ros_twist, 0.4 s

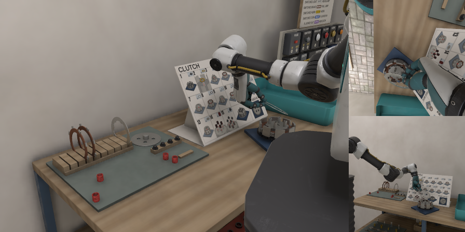R 280 -662 156, -63 -62 -47, 36 31 -88, 0, tips 15 43 124, 24 54 125, 6 53 125, -10 43 56, -22 42 51. Base. Camera 84 389 512, 42 -83 -37, -89 -46 -1

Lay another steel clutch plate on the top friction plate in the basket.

twist: {linear: {x: -0.028, y: -0.023, z: -0.050}, angular: {x: 0.01, y: 0.07, z: -0.08}}
gripper: {position: 0.000}
thumb: {thumb_x: 0.000, thumb_y: 0.000, thumb_z: 0.000}
index: {index_x: 0.000, index_y: 0.000, index_z: 0.000}
middle: {middle_x: 0.000, middle_y: 0.000, middle_z: 0.000}
ring: {ring_x: 0.000, ring_y: 0.000, ring_z: 0.000}
little: {little_x: 0.000, little_y: 0.000, little_z: 0.000}
cmd_vel: {linear: {x: 0.000, y: 0.000}, angular: {z: 0.000}}
